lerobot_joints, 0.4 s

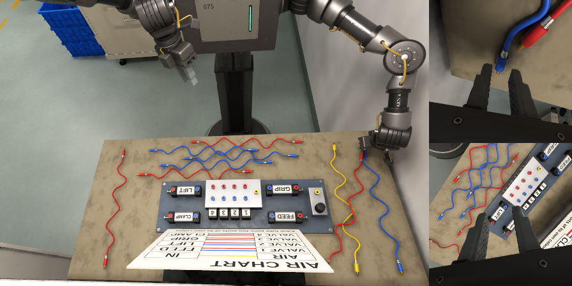R joints 133 28 -94 121 -70 33 -132, 420 -111 499, 11 20 -97, 57 79 23, 30. L joints 80 49 -131 64 -68 17 -70, 393 574 39, -41 8 -91, 4 -99 -10, 22. Torso joints 886. Base. Camera 948 51 1048, -49 -12 -87, -5 99 -11
{"right_j1.pos": 133.1, "right_j2.pos": 27.7, "right_j3.pos": -94.2, "right_j4.pos": 121.3, "right_j5.pos": -69.8, "right_j6.pos": 32.6, "right_j7.pos": -131.6, "right_grip.pos": 27, "left_j1.pos": 80.2, "left_j2.pos": 48.8, "left_j3.pos": -131.0, "left_j4.pos": 63.9, "left_j5.pos": -67.7, "left_j6.pos": 17.1, "left_j7.pos": -70.0, "left_grip.pos": 20, "t1.pos": 886.2, "forward.pos": 0.0, "left.pos": 0.0, "turn_left.pos": 0.0}

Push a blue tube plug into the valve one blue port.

{"right_j1.pos": 133.2, "right_j2.pos": 27.7, "right_j3.pos": -94.2, "right_j4.pos": 121.3, "right_j5.pos": -69.9, "right_j6.pos": 32.7, "right_j7.pos": -131.6, "right_grip.pos": 27, "left_j1.pos": 75.8, "left_j2.pos": 48.2, "left_j3.pos": -127.1, "left_j4.pos": 60.0, "left_j5.pos": -67.7, "left_j6.pos": 15.9, "left_j7.pos": -72.3, "left_grip.pos": 20, "t1.pos": 886.0, "forward.pos": -0.1, "left.pos": 0.0, "turn_left.pos": 0.0}
